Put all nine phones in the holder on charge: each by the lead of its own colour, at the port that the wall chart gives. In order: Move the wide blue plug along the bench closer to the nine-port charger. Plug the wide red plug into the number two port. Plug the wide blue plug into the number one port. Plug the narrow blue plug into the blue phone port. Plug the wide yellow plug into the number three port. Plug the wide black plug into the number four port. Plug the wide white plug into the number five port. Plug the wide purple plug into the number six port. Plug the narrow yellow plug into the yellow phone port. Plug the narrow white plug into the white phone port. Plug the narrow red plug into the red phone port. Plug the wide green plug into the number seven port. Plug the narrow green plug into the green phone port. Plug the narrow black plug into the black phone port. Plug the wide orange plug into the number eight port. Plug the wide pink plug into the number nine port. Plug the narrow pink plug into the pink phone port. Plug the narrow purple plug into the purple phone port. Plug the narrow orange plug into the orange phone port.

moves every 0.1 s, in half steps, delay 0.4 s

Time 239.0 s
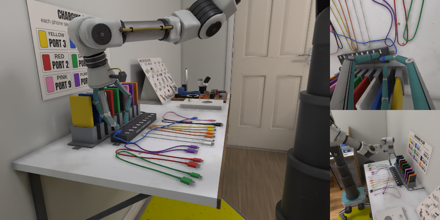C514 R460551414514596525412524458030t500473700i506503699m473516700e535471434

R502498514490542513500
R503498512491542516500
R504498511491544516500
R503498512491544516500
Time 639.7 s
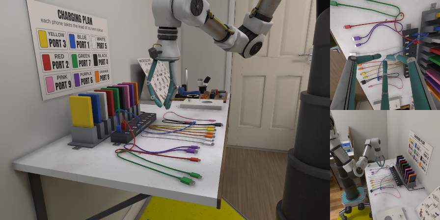C514 R501538423493599510440488579015t500480699i510505699m490506700e583485468

R563532577493456492500
R560540580493460492500
R551546578495468494500
R541548573497480498500
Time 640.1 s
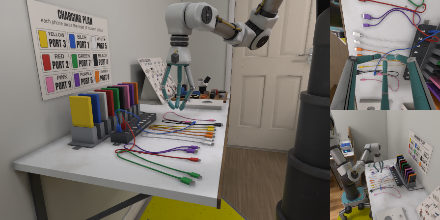C514 R513543437496600504418495556015t500480699i510505699m490506700e595476482

R530550567
R523548562
R516536545
R508520523500500500500
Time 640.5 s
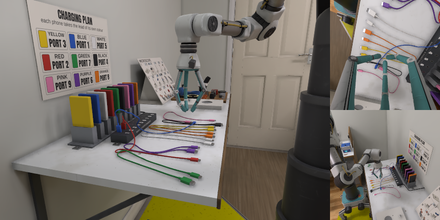C514 R522549448500600501408500540015t500480699i510505699m490506700e605467491

hold
hold
hold
hold
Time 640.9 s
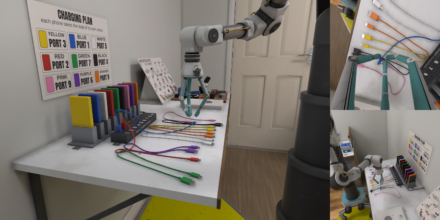C514 R525556458500600500407500538015t500480699i509505699m490506700e609464493

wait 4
R500518497500504500500
R498534496500510500500
R496544495500512500500
R498540496500510500500
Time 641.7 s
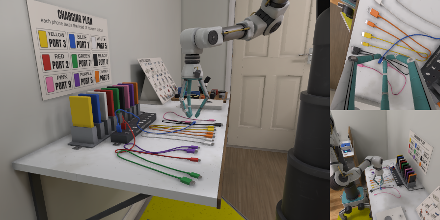C514 R525557458500600500407500538015t500480699i509505699m490506700e609464493

R498534499
R500528500
hold
hold
